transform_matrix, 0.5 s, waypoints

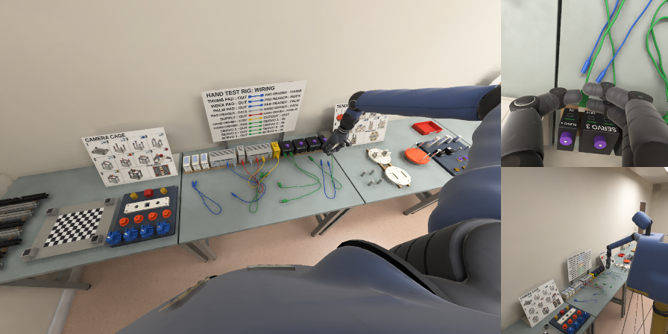R 733 -668 84, 2 1 -100, -10 99 1, 3, tips 0 -15 159, 15 6 157, -15 14 161. Base. Head -12 52. Camera 129 -26 869, 60 -12 -79, -21 -98 -1
matrix: -0.994 -0.104 0.024 0.733 -0.104 0.995 0.009 -0.668 -0.024 0.007 -1.000 0.084; gripper: 0.003; thumb: 0.000 -0.015 0.159; index: 0.015 0.006 0.157; middle: -0.015 0.014 0.161
base: 0.000 0.000 0.000
head: -0.208 0.907

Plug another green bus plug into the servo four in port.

matrix: -0.994 -0.104 0.026 0.772 -0.104 0.995 0.005 -0.687 -0.027 0.002 -1.000 0.046; gripper: 0.000; thumb: 0.000 -0.009 0.155; index: 0.015 0.005 0.157; middle: -0.015 0.004 0.156
